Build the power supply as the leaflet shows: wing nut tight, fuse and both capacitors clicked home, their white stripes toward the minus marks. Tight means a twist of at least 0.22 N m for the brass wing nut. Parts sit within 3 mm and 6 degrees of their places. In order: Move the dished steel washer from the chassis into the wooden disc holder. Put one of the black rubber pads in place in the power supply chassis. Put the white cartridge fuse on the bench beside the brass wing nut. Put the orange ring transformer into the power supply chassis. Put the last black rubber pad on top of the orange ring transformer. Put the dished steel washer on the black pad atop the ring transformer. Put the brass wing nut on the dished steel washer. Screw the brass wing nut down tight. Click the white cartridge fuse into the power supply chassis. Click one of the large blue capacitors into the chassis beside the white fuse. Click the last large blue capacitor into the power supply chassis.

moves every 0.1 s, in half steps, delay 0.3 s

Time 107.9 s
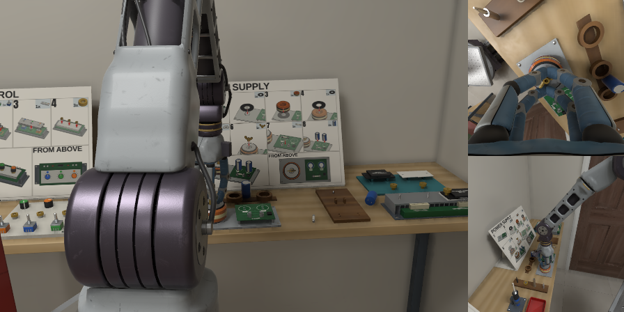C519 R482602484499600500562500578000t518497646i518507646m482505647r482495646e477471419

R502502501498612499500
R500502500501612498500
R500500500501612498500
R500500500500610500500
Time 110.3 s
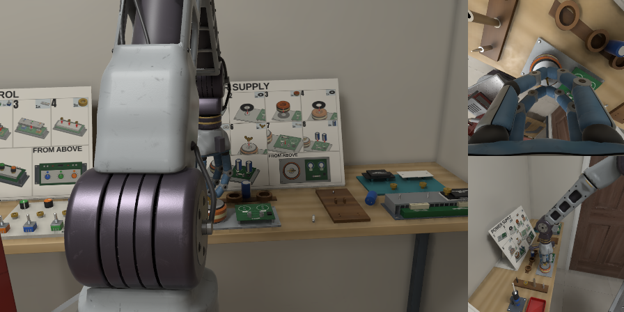C519 R482598484500600500568500573000t518497646i518507646m482505647r482495646e477469417

R500500500502392501500
R500500500502400501500
R500500500500436500500
hold
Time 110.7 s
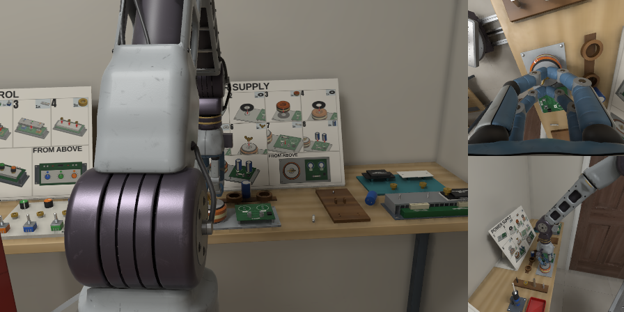C519 R482598484500600500494500600000t518497646i518507646m482505647r482495646e477469417

hold
hold
R500516500500506500500
R500530500500518500500
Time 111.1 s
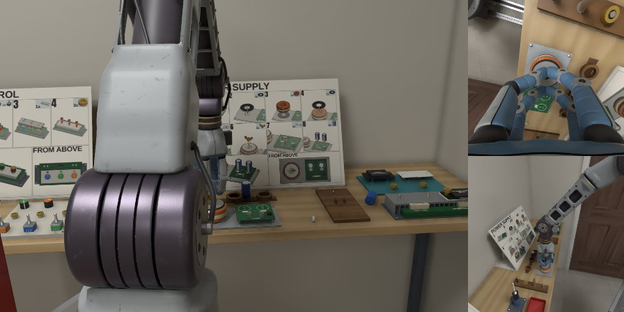C519 R482598484500600500467500594000t518497646i518507646m482505647r482495646e477469417

R500524500500554500500
R500506500500590500500
R500500500500608500500
R500500500500612500500
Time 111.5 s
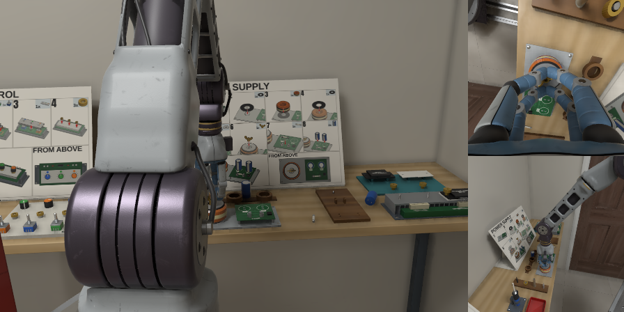C519 R482602484500600500485500599000t518497646i518507646m482505647r482495646e477471419

R500500500500612500500
R500500500500610500500
R500500500500610500500
R500500500500612500500
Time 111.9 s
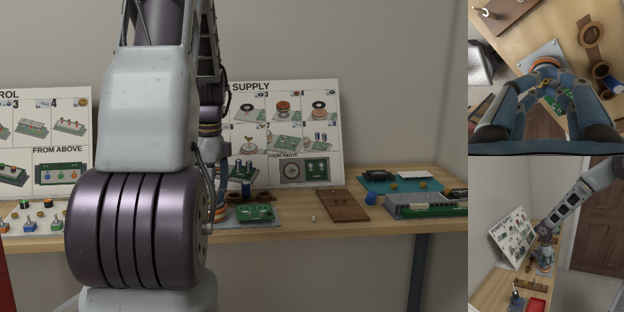C519 R482602484500600500562500578000t518497646i518507646m482505647r482495646e477471419

R500500500498612499500
R500500500498612499500
R500500500500612500500
R501500498501610498500
